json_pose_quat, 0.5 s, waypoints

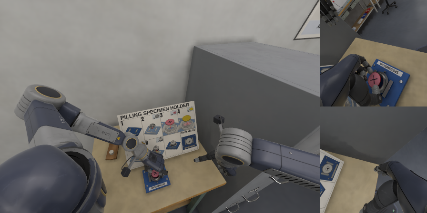R 407 -17 183, 2 46 -89, 52 -76 -39, 96, tips 15 -12 123, 21 106 124, 4 106 125, -13 107 122, -28 104 102. L 315 182 35, 0 0 -100, -27 96 0, 19, tips 17 -23 107, 17 -69 107, 6 -44 66, -10 -42 59, -22 -40 53. Base. Camera 108 43 653, 69 38 -62, 48 -88 0
{"right": {"position": [0.407, -0.017, 0.183], "rotation": [0.228, -0.936, -0.259, -0.072], "gripper": 0.096, "thumb": [0.015, -0.012, 0.123], "index": [0.021, 0.106, 0.124], "middle": [0.004, 0.106, 0.125], "ring": [-0.013, 0.107, 0.122], "little": [-0.028, 0.104, 0.102]}, "left": {"position": [0.315, 0.182, 0.035], "rotation": [0.000, -0.137, 0.991, 0.001], "gripper": 0.019, "thumb": [0.017, -0.023, 0.107], "index": [0.017, -0.069, 0.107], "middle": [0.006, -0.044, 0.066], "ring": [-0.010, -0.042, 0.059], "little": [-0.022, -0.040, 0.053]}, "base": [0.000, 0.000, 0.000]}

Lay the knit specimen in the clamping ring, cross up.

{"right": {"position": [0.408, -0.018, 0.183]}, "left": {"position": [0.317, 0.183, 0.024], "rotation": [0.000, -0.141, 0.990, 0.000], "gripper": 0.015, "thumb": [0.017, -0.024, 0.106], "index": [0.018, -0.066, 0.107], "ring": [-0.010, -0.041, 0.059], "little": [-0.021, -0.040, 0.053]}}
